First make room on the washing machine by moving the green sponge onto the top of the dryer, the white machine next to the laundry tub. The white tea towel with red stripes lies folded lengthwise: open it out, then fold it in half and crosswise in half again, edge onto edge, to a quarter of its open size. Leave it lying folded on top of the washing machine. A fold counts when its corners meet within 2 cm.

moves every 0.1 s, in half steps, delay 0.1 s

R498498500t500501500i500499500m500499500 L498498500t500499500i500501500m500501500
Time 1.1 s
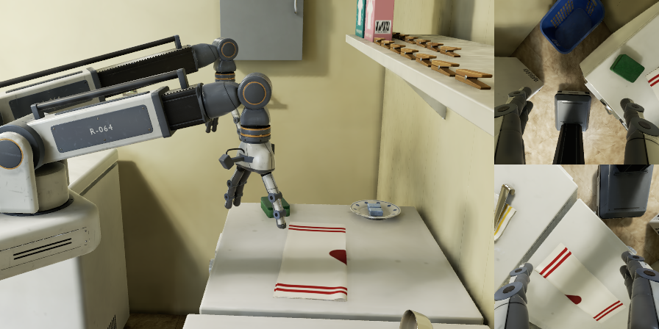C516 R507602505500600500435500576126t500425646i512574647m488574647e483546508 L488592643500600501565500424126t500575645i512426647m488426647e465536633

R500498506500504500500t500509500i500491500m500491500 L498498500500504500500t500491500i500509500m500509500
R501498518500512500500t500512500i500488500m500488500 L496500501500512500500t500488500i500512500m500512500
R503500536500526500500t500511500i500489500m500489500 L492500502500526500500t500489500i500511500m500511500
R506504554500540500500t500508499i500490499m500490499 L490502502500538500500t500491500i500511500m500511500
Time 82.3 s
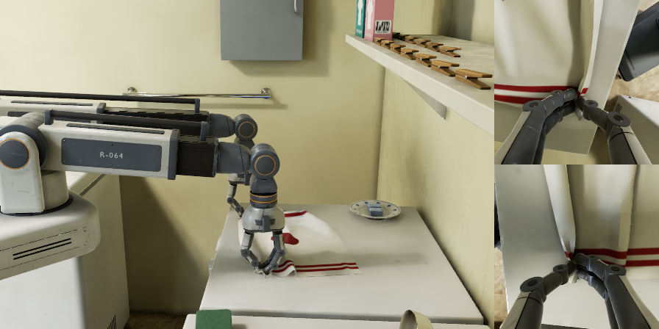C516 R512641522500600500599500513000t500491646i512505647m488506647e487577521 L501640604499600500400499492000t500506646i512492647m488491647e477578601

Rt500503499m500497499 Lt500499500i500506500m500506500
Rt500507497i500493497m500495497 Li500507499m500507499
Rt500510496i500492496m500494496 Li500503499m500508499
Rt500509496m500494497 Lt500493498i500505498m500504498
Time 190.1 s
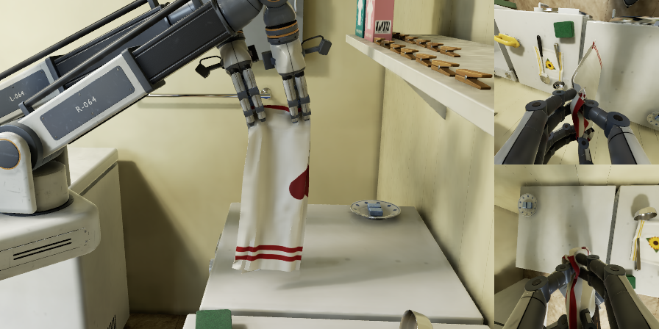C516 R529552509522596518508516402000t500493647i512506648m488506647e493506502 L507552509531589467505533594000t500508647i512492648m488493648e466508537

hold
hold
hold
hold
hold
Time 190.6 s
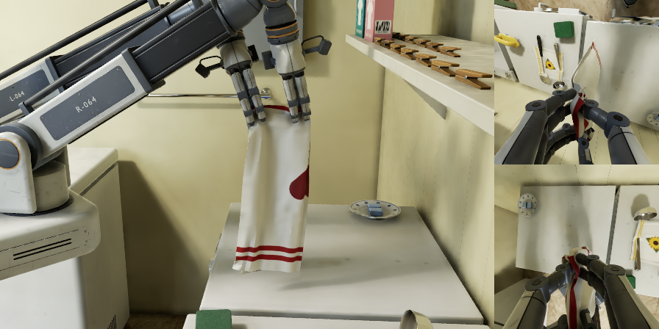C516 R529552509522596518508516402000t500493647i512506648m488506647e493506502 L507552509531589467505533594000t500508647i512492648m488493648e466508537

hold
R501506506500500502500 L501506504
R507516511501500504500 L504516509500500502500
R511530520500500508500 L509530520503500503500
R514540531501500510500 L513538534505500505500
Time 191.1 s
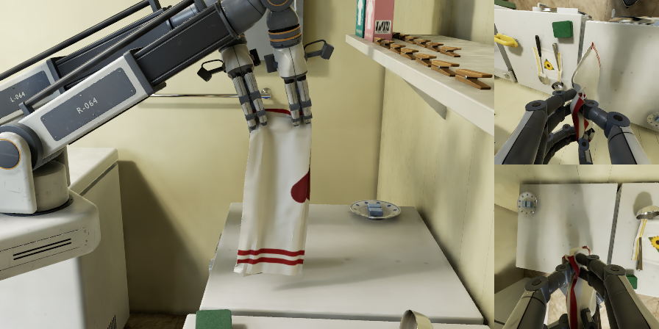C516 R530555511520596518508517402000t500493647i512506648m488506647e495507503 L508555510530590467505533594000t500508647i512492648m488493648e467510537

R510540549501500512500 L510538549506500507500
R504536563501500512500 L504536563506498509500
R498532575501500510500 L498532573509498510500
R495532580501500510500 L495530580511500512500
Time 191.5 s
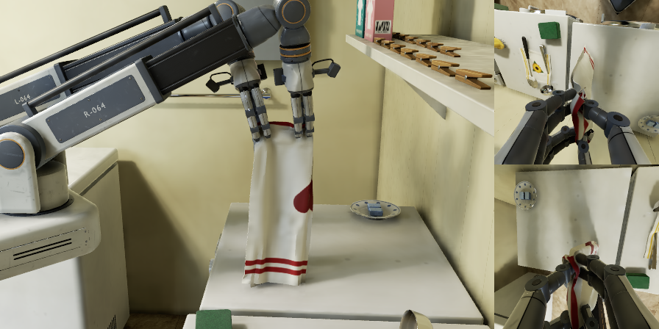C516 R532564524511598518506518402000t500493647i512506648m488506647e502515513 L510565523525593472502528596000t500508647i512492648m488493648e472517546

R494534582501500510500 L496534582510500514500
R494538582501500510500 L494538582510498514500
R494542582502500510500 L492542582510498514500
R492548582502500510500 L492546581510500514500
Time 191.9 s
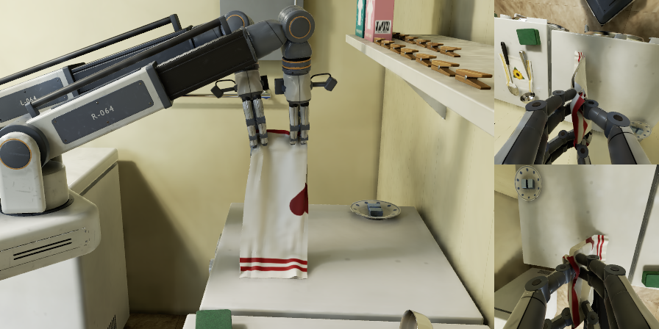C516 R531572538504598518505518402000t500493647i512506648m488506647e504520524 L509572538517596478499522598000t500508647i512492648m488493648e475521554

R492554582504500507500 L493554580509500512500
R492558581503500505500 L493558580509498510500
R491562577503500503500 L491562579507498511500
R491564577503500503500 L491564577507500511500
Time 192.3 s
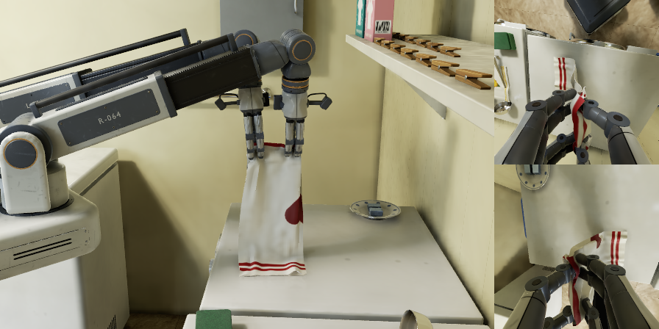C516 R529584555499598520504520402000t500493647i512506648m488506647e506530537 L508584555508598484497516599000t500508647i512492648m488493648e478529566

R493566576503500503500 L491568577506500509500
R493568576503498503500 L490570575508500506500
R492572572 L492570572507500504500
R491574570504500501500 L491572570507500502500
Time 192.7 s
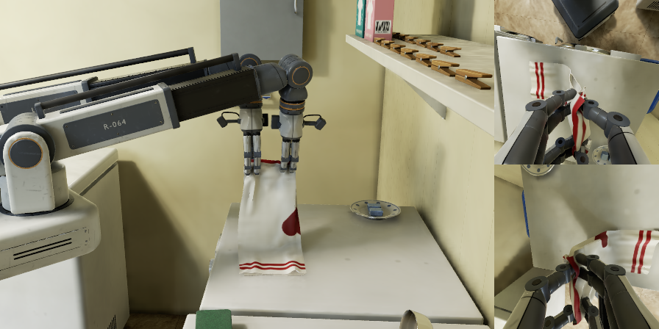C516 R528599571496598522504522402000t500493647i512506648m488506647e507542550 L506599571502599489496511599000t500508647i512492648m488493648e480541577

R491574568505500503500 L491574568506500500500
R490572566 L490572566508500500500
R491568564502500501500 L491570562508500500500
R492564560502500501500 L491566560506500500500
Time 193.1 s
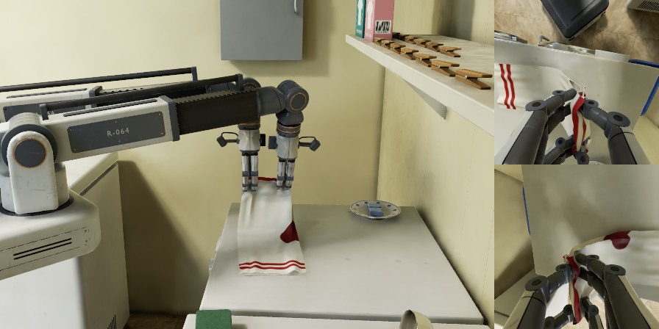C516 R527615586494597524504524403000t500493647i512506648m488506647e507556561 L505615585501600493496507600000t500508647i512492648m488493648e479555587

R493558555503500503500 L491560556506500500500
R492552551 L492554551506500500500
R495540545502500501500 L493544545506500500500
R495528538502500501500 L493532539504500501500
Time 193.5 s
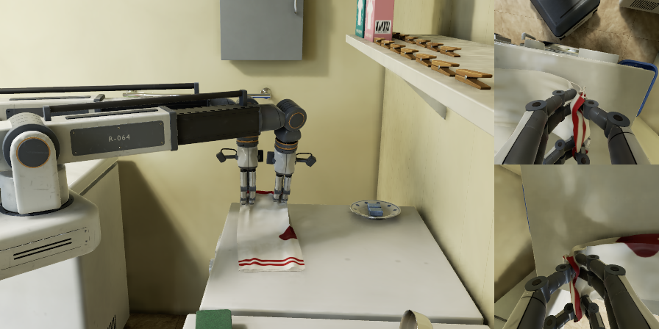C516 R526628597492597525503525403000t500493647i512506648m488506647e508567571 L504628597500600497496503600000t500508647i512492648m488493648e478566595

R496516526502500501500 L496520526504500501500
R496506516502500501500 L496512516
R496500507 L496504507
hold
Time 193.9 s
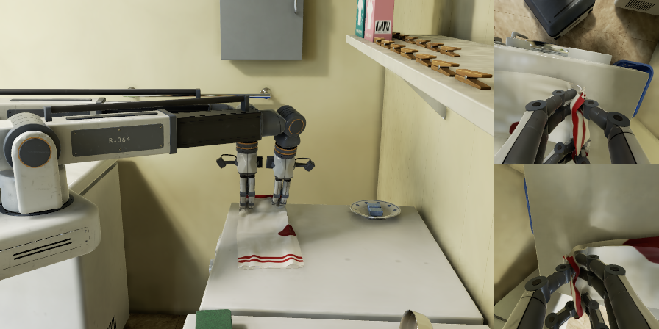C516 R525631602490596526503527404000t500493647i512506648m488506647e508571575 L503633602499600500496500600000t500508647i512492648m488493648e478571599

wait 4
L498496499
hold
hold
hold
R498504499 L498502499
R499510496500500498500 L499510494
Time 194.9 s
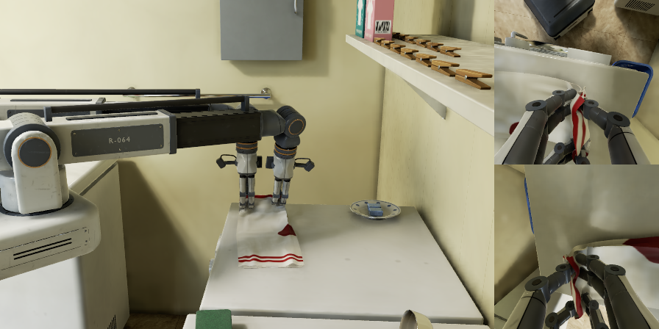C516 R525631603490596526503527404000t500493647i512506648m488506647e508571575 L503633602499600500496500600000t500508647i512492648m488493648e478571599

R499516490 L499516488
R498516484 L498516484
R498512478 L498514478
R499508473 L497510474
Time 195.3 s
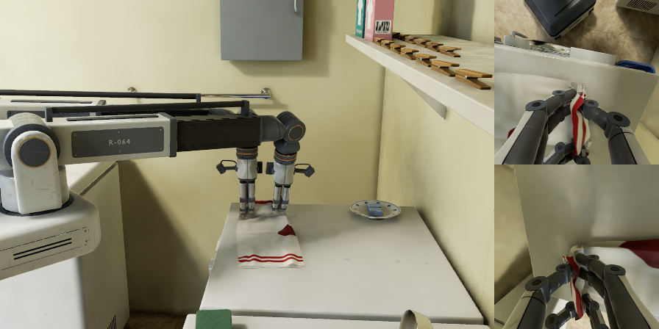C516 R525635600491596526503527404000t500493647i512506648m488506647e508575573 L503637599499600500496500600000t500508647i512492648m488493648e478575596

R499508471501500498500 L497508474
R499506473 L497506474
R497504474502500500500 L499504473
R498504476 L498504476
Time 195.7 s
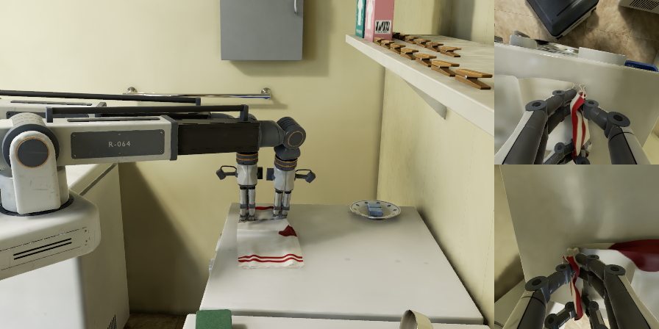C516 R525637595492596527504527404000t500493647i512506648m488506647e507576569 L503638594499600500496500600000t500508647i512492648m488493648e478576593

R499502480502502500500 L499504480
R498500486 L498502486
R498498492 L498500492
hold
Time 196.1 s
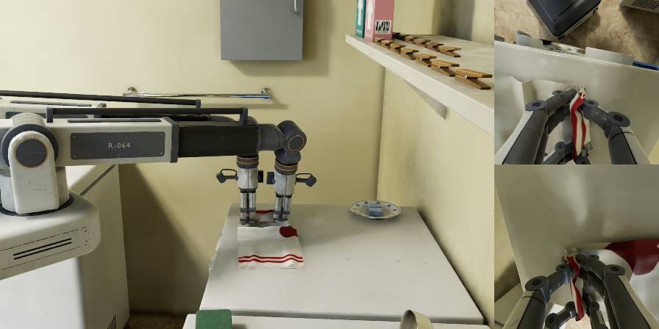C516 R525638591492596528503529404000t500493647i512506648m488506647e507577565 L504639590499600500496500600000t500508647i512492648m488493648e479577589

hold
L498498500
hold
R499494504 L497494505
R499490511 L497490511
R498488517498498500500 L498488517
R497488521 L497488521
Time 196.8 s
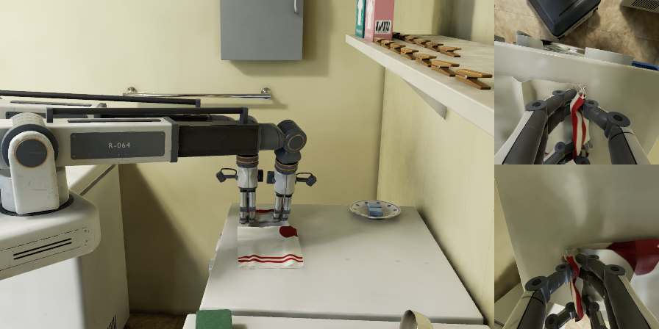C516 R526637592492596528503528404000t500493647i512506648m488506647e507576566 L504638592499600500496500600000t500508647i512492648m488493648e479576591

R496490524498500500500 L498492523
R496494524 L496496524
R498500517 L496500517
R498506507 L498504507
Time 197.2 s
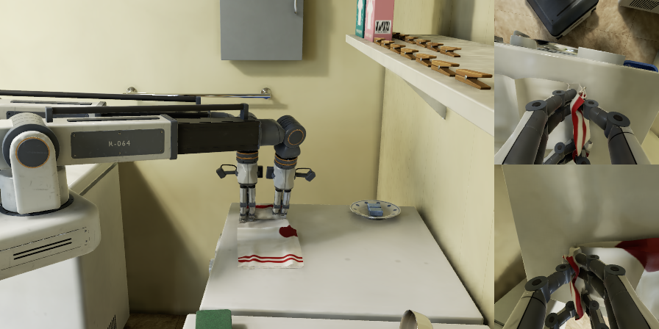C516 R525636596491596527503527404000t500493647i512506648m488506647e507576570 L503638596499600500496500600000t500508647i512492648m488493648e478575594

R498506500 L498504499
L498502499502500500500
hold
hold
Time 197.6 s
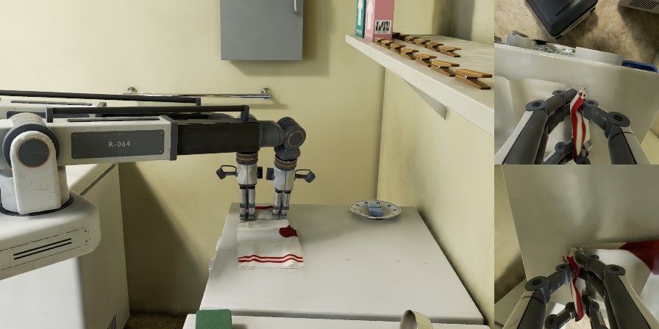C516 R525638597491596527503527404000t500493647i512506648m488506647e508577571 L503639597499600500496500600000t500508647i512492648m488493648e478576594

R498496499498500499500
Rt500509495i500493496m500496497 Lt500492496i500507496m500506497
R498496500500500500500t500499498i500502498m500503499 Lt500501498i500499498m500498498
Rt500490498i500510498m500510499 Lt500509499i500492499m500491499
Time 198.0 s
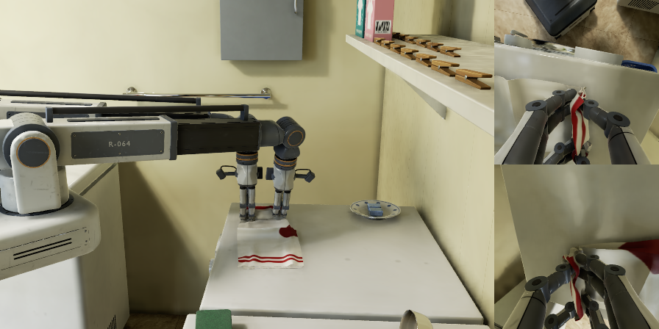C516 R525638597492596526503526404000t500493647i512506648m488506647e507577571 L503639597499600500496500600000t500508647i512492648m488493648e478576594

Rt500488499i500512499m500512500 Lt500511499i500490499m500489499
Rt500488500i500511500m500511501 Lt500511500i500490500m500490500
Rt500494500i500506500m500506500 Lt500506500i500494500m500495500
Rt500498500m500502500 Lt500502500i500498500
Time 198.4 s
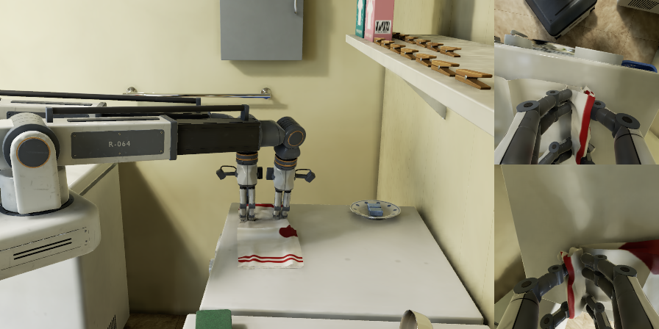C516 R525638597492596526503527404016t500483646i512516647m488516646e508577571 L503639597499600500496500600016t500517645i512484647m488484646e478577594

hold
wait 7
R498490499i500501500m500501500 L498490499t500502500i500497500m500497500
R498480499 L498482499
R498468499 L498470499t500502500
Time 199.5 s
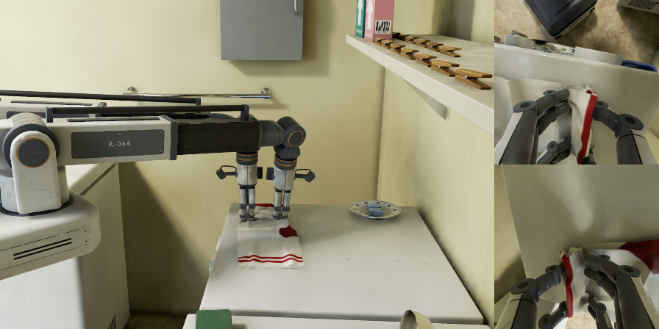C516 R525637597491596526503527404021t500480646i512518646m488518646e508576571 L503638597499600500496500600021t500520645i512482647m488481646e478576594

R497460497500498498500 L498462500
R495458487495490497500 L498462500
R493462473490480494500 L498470500t500504500i500496500m500496500
R491472455483466490500 L498482500t500510500i500491500m500491500
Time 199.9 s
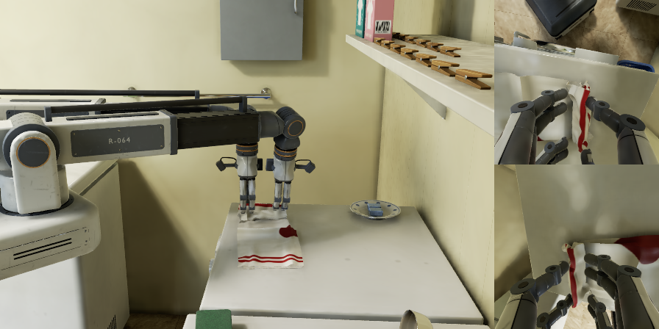C516 R525630596492597525506525403022t500480646i512519646m488519646e507570571 L503632597500600500496500600026t500522646i512479647m488479646e478571594

R489480441478454485500 Li500491500m500491500
R485488434475446484500 L500496498
R485490432476442486500t500503500i500497500m500497500 L500496498498500500500
R483496434483440490500t500504499i500498500m500498500 L503496497
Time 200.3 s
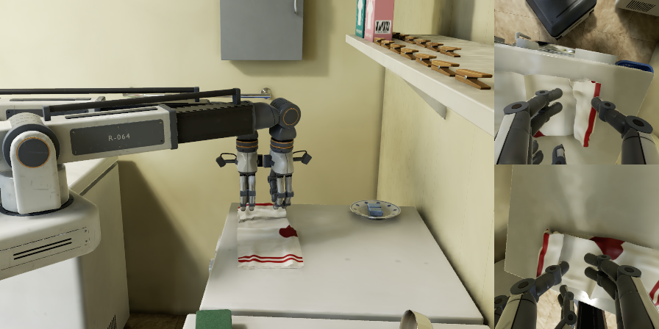C516 R523626584496600509537510408022t500480646i512519646m488519646e503566568 L503630597499600500496500600043t500531646i512471647m488471646e478569594

R482502438490436494500t500502500i500497500m500497500 L506496499496500499500
R481508443497434497500t500503499 L508496498496500499500
R484510444500432498500t500499500 L508494500496500499500
R482512445500430498500 L510494498494500500500
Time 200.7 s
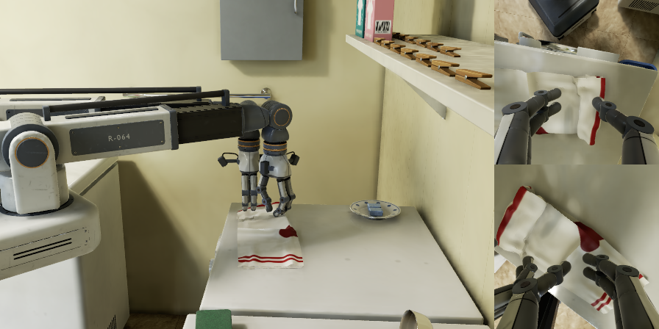C516 R520627570500600500578500438015t500484645i512516646m488516646e496566559 L505630596499600497496502600045t500532646i512470647m488470646e480569596

R482512445498432500500t500499500 L510494498494500500500
R482510445498432500500 L510496498494500500500
R484510446500436500500 L510496498
R485508458500448500500 L506496499496500499500
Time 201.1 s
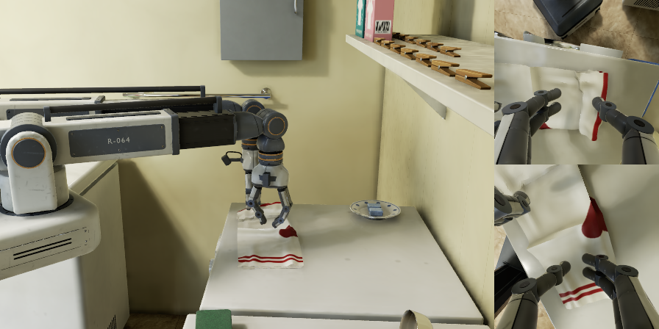C516 R517630560500600500597500476016t500483645i512516646m488516646e493568552 L507629596500600494496506600045t500532646i512470647m488470646e482569597

R489504472500464500500 L503496497
R495500487500482500500 L500496500
hold
hold
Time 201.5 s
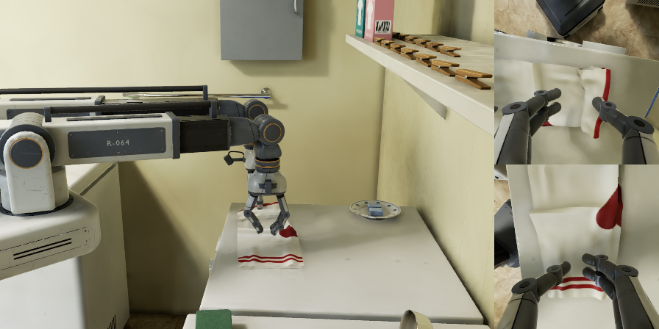C516 R515632553500600500600500504016t500483645i512516646m488516646e491570546 L509629595500600492496508600045t500532646i512470647m488470646e484568598

hold
R496502501 L497498511498500500500t500496500i500504500m500504500
R496510501 L494500524494500500500t500495500i500505500m500505500
R498518500 L492502541492500500500t500495500i500505500
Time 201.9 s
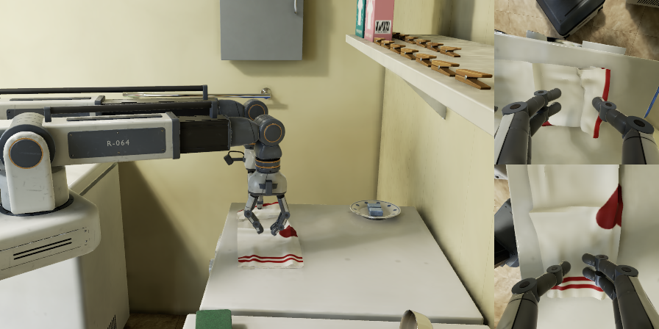C516 R515632553500600500600500504016t500483645i512516646m488516646e491571546 L509629597500600491496509599042t500530646i512471647m488471646e483569601

R498522499 L489504548489500499500t500495500i500505500m500505500
R496522499 L490510542492500500500i500502500m500502500
R496520499 L491518529494500500500t500494498i500505499m500504499
R498518500 L496526516t500498500i500502500m500501500
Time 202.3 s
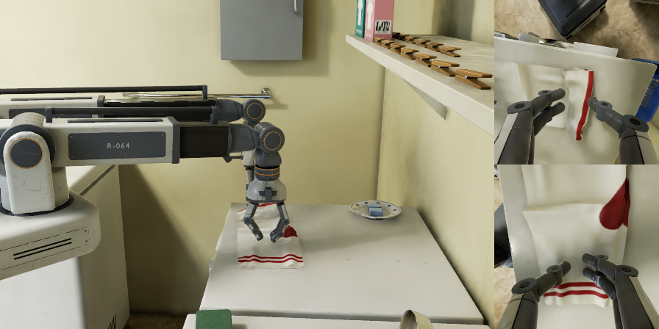C516 R515637553500600500600500504016t500483645i512516646m488516646e491574546 L507631605500599485496515599032t500525646i512476647m488476646e482570609

R498514500 L497530505t500501500i500501500
R498510500 L498526500t500502501
R498506499 L498518499t500499500i500502500m500503500
L497510497498500500500t500497500m500501500
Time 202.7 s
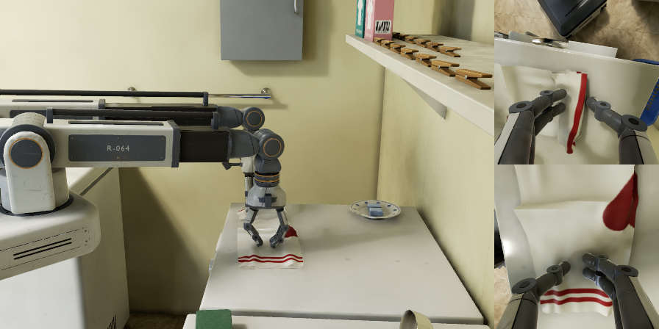C516 R515640553500600500600500504016t500483645i512516646m488516646e491577546 L507637607500599483496517599029t500524645i512478647m488477646e482576612

L499502494i500503500m500502500
R498498500 L499498494t500496500i500504500m500504500
L498494492t500498500i500502500m500502500
L498492492502500500500t500495498i500504499m500504499
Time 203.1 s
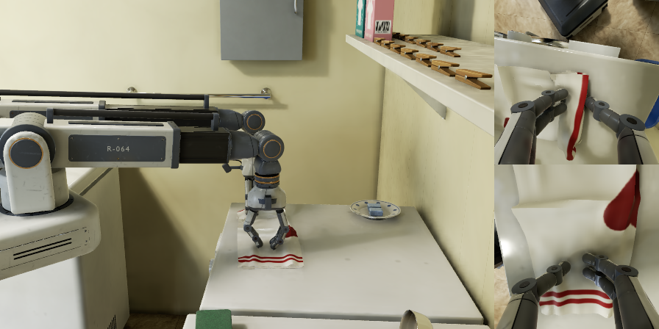C516 R515641553500600500600500504016t500483645i512516646m488516646e491577546 L507638606500598483496517598023t500520645i512481646m488480646e482577611

L498490492t500494498i500505499m500505499
L498490490502500500500
L498490490502500500500
L498490492504500499500t500497500i500503500m500502500
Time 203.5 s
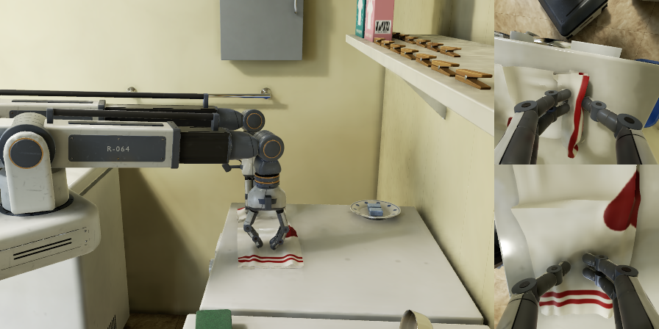C516 R515641553500600500600500504016t500483645i512516646m488516646e491577546 L507637604500599484496516599012t500515643i512485646m488484645e482576609

L499490494506500500500m500502500
L499492494506500500500t500498500m500502500
Lt500498500i500502500m500503500
L497496497502500500500t500498500
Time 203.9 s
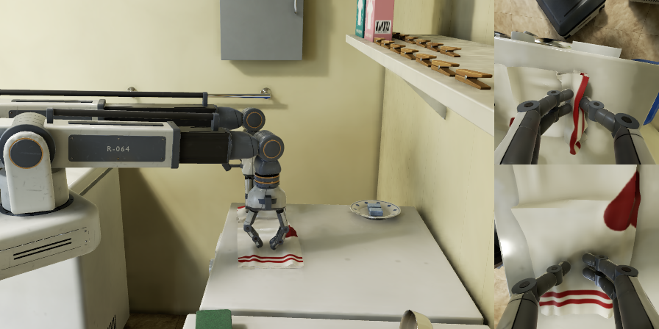C516 R515641553500600500600500504016t500483645i512516646m488516646e491577546 L507636603500599487496513599008t500512643i512488646m488486645e482575606

Lt500498500i500502499m500502500
Lt500498500i500503500m500502500
Lt500498500
Li500502500m500502500
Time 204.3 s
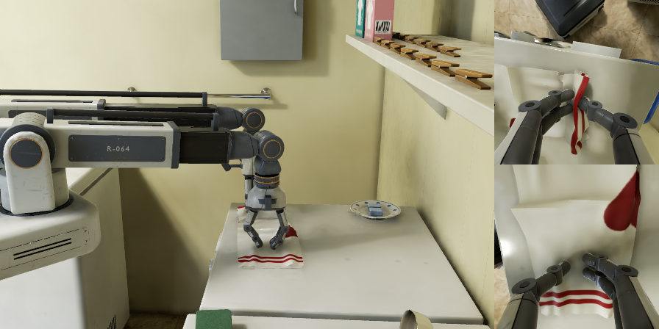C516 R515641553500600500600500504016t500483645i512516646m488516646e491577546 L507636603500599488496512599004t500510643i512489645m488489645e482574606

Lt500498499i500502499m500502499
L498498500t500498499i500502499m500502499
Lm500502500
hold
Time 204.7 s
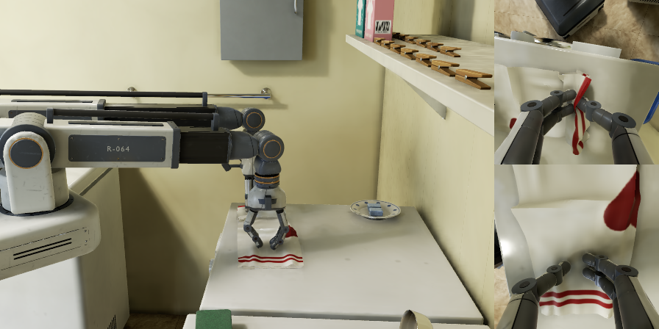C516 R515641553500600500600500504016t500483645i512516646m488516646e491577546 L507636603500599488496512599000t500508643i512492645m488491645e482575606

Lt500499500
R498496499 L498496500502500500500
R499496494 L500496498506500500500i500502500
R499498488 L499494496512500499500t500498500
R499498480 L499494494518500499500
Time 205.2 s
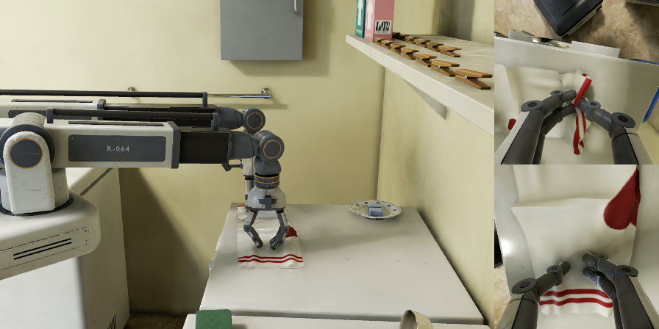C516 R515641552500600500600500504016t500483645i512516646m488516646e491577546 L507636603499600491496509600000t500508643i512492645m488491645e482574605

R498498476 L497494495521500501500m500502500
R498498476 L499494494521500501500i500503499
R498498476 L498496492521500501500t500498499m500502499
R500498475 L498500486521500501500m500502499
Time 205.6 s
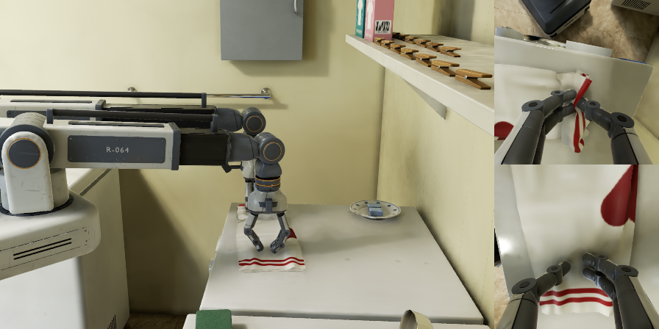C516 R515641548500600500600500504016t500483645i512516646m488516646e491577542 L507635602499600505496495600000t500507644i512492646m488492646e482574597

R500498475 L499502480518500499500t500497499
R500498475 L499504480516500500500
R498498476 L499504480515500500500
R498498476 L498506478513500501500
